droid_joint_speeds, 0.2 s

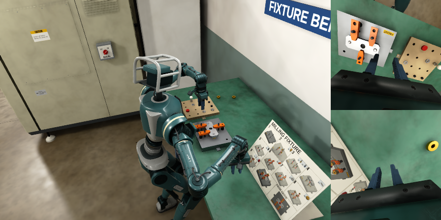R joints 123 107 -118 129 85 -99 -47, 270 -429 66, -1 0 -100, -95 32 1, 27. L joints 100 25 -77 118 107 -100 -89, 322 48 188, 0 0 -100, 9 100 0, 40. Torso joints 365. Base. Camera -285 -1101 1085, 24 78 -57, 93 -36 -11

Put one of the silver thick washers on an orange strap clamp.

[0.00, 0.01, 0.00, 0.00, -0.01, 0.01, 0.00, 0.76, 0.16, 0.65, -0.25, -0.08, -0.02, 0.05, -0.56, 0.64, 0.003, 0.000, 0.000, 0.00]
